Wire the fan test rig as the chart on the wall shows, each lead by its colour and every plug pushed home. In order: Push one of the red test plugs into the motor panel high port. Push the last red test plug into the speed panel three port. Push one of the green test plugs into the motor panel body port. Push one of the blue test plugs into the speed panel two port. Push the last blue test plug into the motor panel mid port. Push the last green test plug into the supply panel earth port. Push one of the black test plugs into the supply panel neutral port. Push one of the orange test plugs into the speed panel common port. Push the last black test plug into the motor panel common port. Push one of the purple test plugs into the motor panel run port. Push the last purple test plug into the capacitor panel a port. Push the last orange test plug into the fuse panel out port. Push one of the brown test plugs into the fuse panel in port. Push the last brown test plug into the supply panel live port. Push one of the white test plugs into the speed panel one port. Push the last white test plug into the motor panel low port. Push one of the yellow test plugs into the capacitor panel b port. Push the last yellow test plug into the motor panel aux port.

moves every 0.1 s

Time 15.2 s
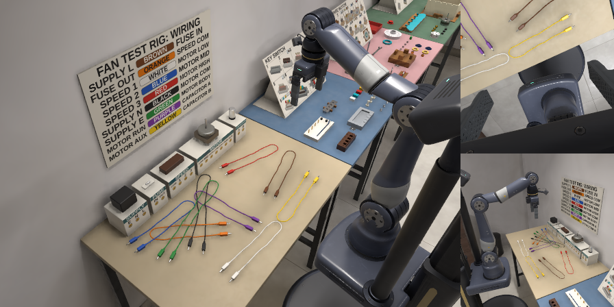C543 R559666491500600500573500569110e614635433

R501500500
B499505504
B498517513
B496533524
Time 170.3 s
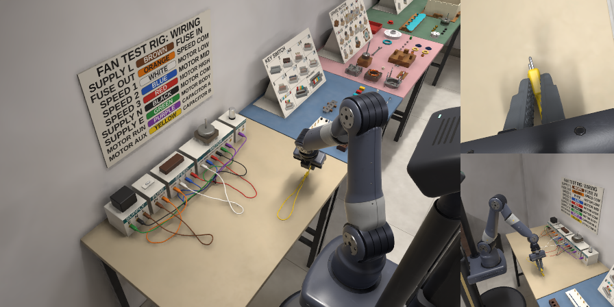C543 R577762511522590538587500450011e583644439

R459488545500467500500
R453487550501463501500
R450489550501461501500
R450492550501461500500
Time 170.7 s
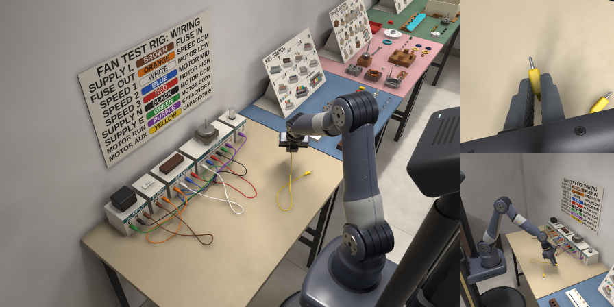C543 R558757532500590544600500501011e580648447

R453495548500462500500
R453501548500461501500
R453507547501462501500
R455514542501464501500
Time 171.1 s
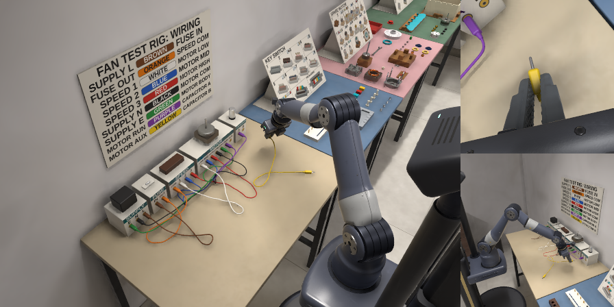C543 R537757553477590537584499555011e575661463

R458518536500468501500
R468520526500479501500
R479517516501491501500
R490509507501497501500
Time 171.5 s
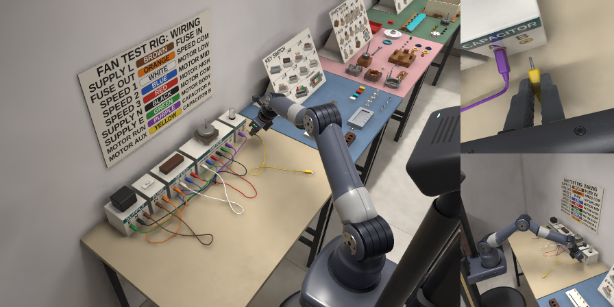C543 R523766565465590527562500579011e570679476

hold
hold
hold
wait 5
R498498501
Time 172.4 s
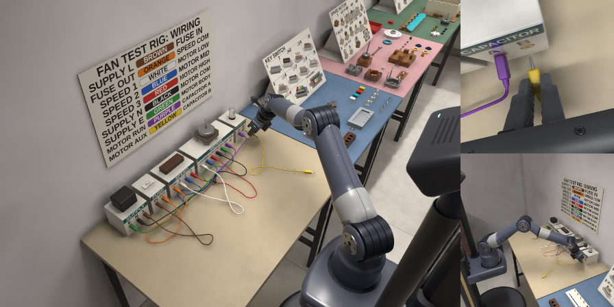C543 R522766566465590527561500579011e570680477

R496497503
R495498505
R496499505
R495499504
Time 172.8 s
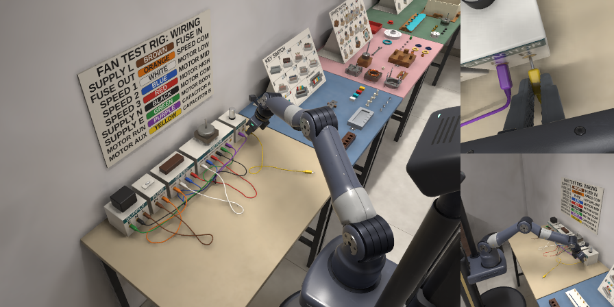C543 R520766568465590527561500579011e569683478

R494498504
R492498506
R492498506
R493498506
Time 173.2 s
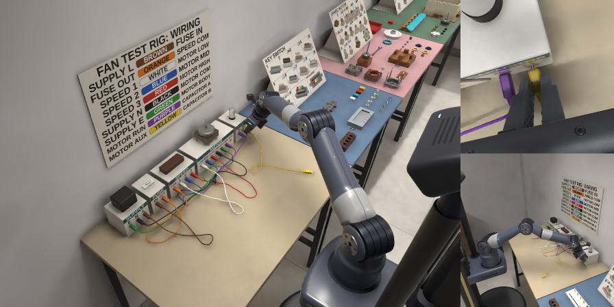C543 R518766569466590526561500579011e567686479

hold
R499497501
R502497499
hold
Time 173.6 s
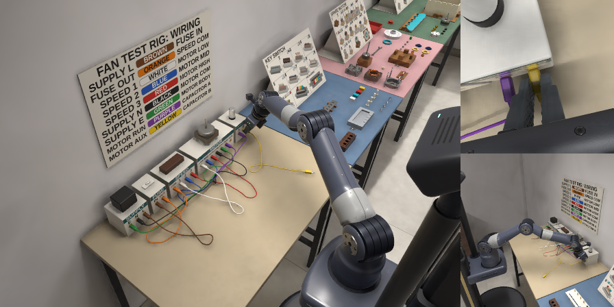C543 R517766570465590527561500579011e567686479

R502497498
hold
hold
R502497499500500500515
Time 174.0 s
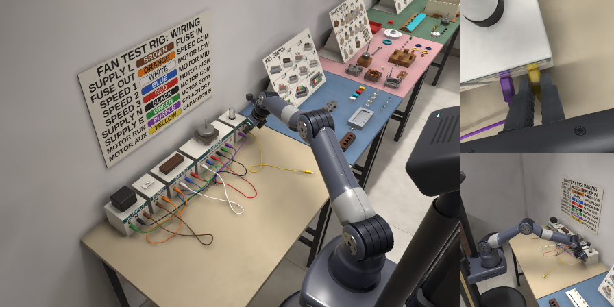C543 R517766570465590527561500579011e567686479

hold
hold
hold
R501498498
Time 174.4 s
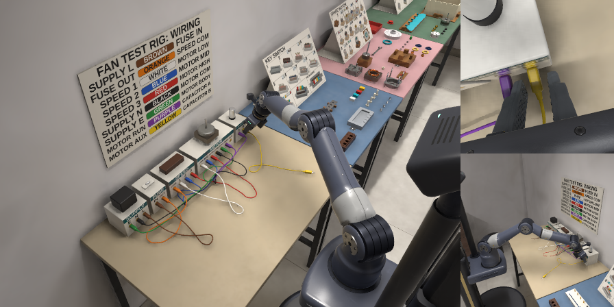C543 R518765570465590527561500579026e568686479

R506488494500501500500
R513477490500504500500
R524474483500520500500
R534478476499536499500
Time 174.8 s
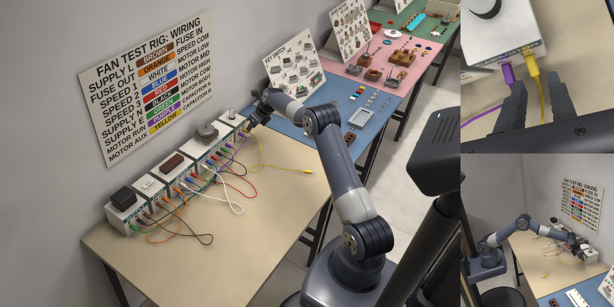C543 R523758566469590531571500571026e570675473

R537486471499544499500
R537495470498546499500
R536500471498546500500
R539502470499547500500
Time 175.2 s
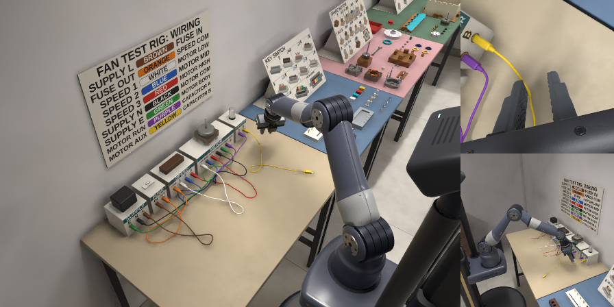C543 R539755553495591542599501511026e572660461

R538502470499547499500
R538502469498549499500
R539502467498551500500
R539502465498550501500
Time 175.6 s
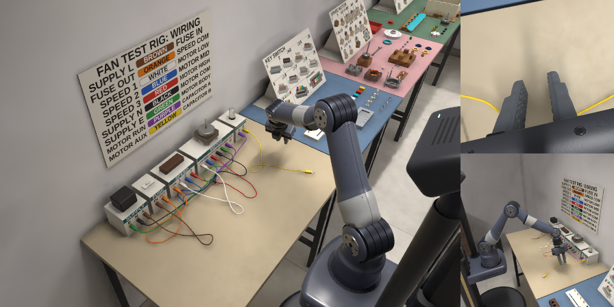C543 R556756540523592533582501442026e572656456

R539502464499549501500
R539503463499551500500
R536506464499550500500
R531510467499547501500
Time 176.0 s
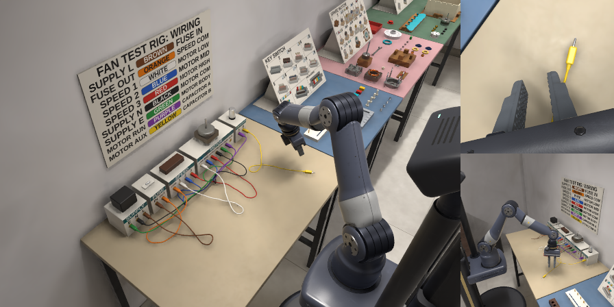C543 R572758524537592509521501402026e576654455

R523516474499537501500
R514521483499526501500
R507516491499514500500
hold
